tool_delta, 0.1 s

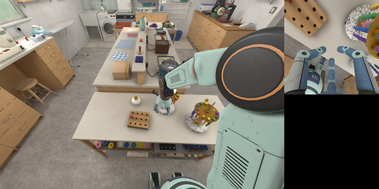R 129 571 359, 2 100 1, 99 -2 15, 35, tips 0 -25 147, 22 13 147, -22 13 147. Base. Camera 742, 0 75 66, 100 0 0

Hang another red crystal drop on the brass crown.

R512452513501501483500t500500500i500500500m500500500
